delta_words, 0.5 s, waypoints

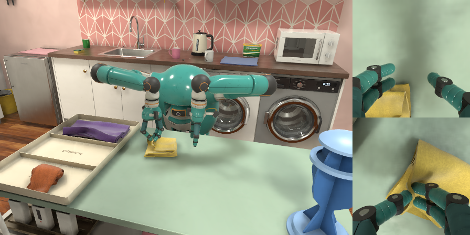R -102 546 997, -1 100 -10, 83 7 56, 0, tips 0 -6 143, 12 8 145, -12 9 145. L 82 509 928, -5 100 3, -5 3 -100, 45, tips 0 32 145, 12 -31 147, -12 -31 147. Base. Camera 1408, 0 41 91, 100 -1 0

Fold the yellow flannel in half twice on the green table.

R left 6 down 10 near 10 tipaway 3 cw 19 tipright 2t500519489i500485493m500483492 L right 0 open 1t500500500i500500500m500500500 B500500500
